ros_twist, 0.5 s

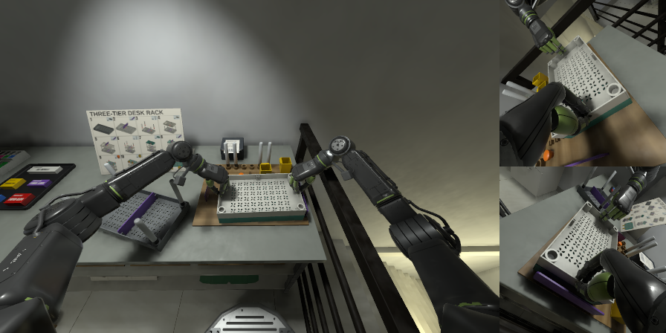R 526 -197 75, 0 0 -100, -4 100 0, 0, tips 16 43 123, 23 51 125, 6 51 125, -10 40 64, -21 39 57. L 512 116 75, 0 0 -100, -5 100 0, 0, tips 15 -41 124, 24 -49 125, 6 -50 125, -10 -40 63, -21 -39 57. Base. Head 0 43. Camera 106 0 594, 73 0 -68, 0 -100 0

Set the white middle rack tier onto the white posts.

right_twist: {linear: {x: -0.001, y: 0.002, z: 0.054}, angular: {x: 0.00, y: 0.00, z: 0.00}}
right_gripper: {position: 0.000}
right_thumb: {thumb_x: 0.001, thumb_y: -0.002, thumb_z: 0.002}
right_index: {index_x: 0.000, index_y: 0.000, index_z: 0.000}
right_middle: {middle_x: 0.000, middle_y: 0.000, middle_z: 0.000}
right_ring: {ring_x: 0.000, ring_y: 0.000, ring_z: -0.008}
right_little: {little_x: 0.000, little_y: 0.000, little_z: -0.007}
left_twist: {linear: {x: 0.001, y: -0.001, z: 0.054}, angular: {x: 0.00, y: 0.00, z: 0.00}}
left_gripper: {position: 0.000}
left_thumb: {thumb_x: -0.001, thumb_y: 0.002, thumb_z: 0.000}
left_index: {index_x: 0.000, index_y: 0.000, index_z: 0.000}
left_middle: {middle_x: 0.000, middle_y: 0.000, middle_z: 0.000}
left_ring: {ring_x: 0.000, ring_y: 0.000, ring_z: -0.010}
left_little: {little_x: 0.000, little_y: 0.000, little_z: -0.006}
cmd_vel: {linear: {x: 0.000, y: 0.000}, angular: {z: 0.000}}
head: {pan: 0.00, tilt: 0.00}
